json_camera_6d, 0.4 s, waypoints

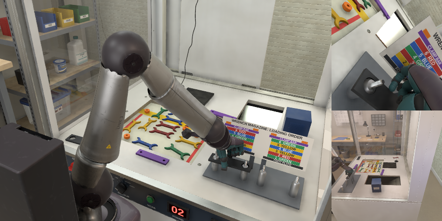R 218 183 995, 23 88 41, 47 -47 75, 24, tips 16 20 107, 17 73 107, 6 45 64, -10 43 56, -22 41 51. Base. Camera 693, 1 -87 -49
{"arm": {"position": [0.218, 0.183, 0.995], "rotation": [-0.852, -0.019, 0.524, 0.470, -0.469, 0.748], "gripper": 0.024, "thumb": [0.016, 0.020, 0.107], "index": [0.017, 0.073, 0.107], "middle": [0.006, 0.045, 0.064], "ring": [-0.010, 0.043, 0.056], "little": [-0.022, 0.041, 0.051]}, "base": [0.000, 0.000, 0.000]}

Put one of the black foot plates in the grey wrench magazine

{"arm": {"position": [0.218, 0.197, 1.002], "rotation": [-0.845, -0.025, 0.535, 0.469, -0.518, 0.715], "gripper": 0.009, "thumb": [0.015, 0.024, 0.105], "index": [0.018, 0.068, 0.106], "middle": [0.006, 0.045, 0.064], "ring": [-0.011, 0.043, 0.057], "little": [-0.022, 0.041, 0.051]}, "base": [0.000, 0.000, 0.000]}
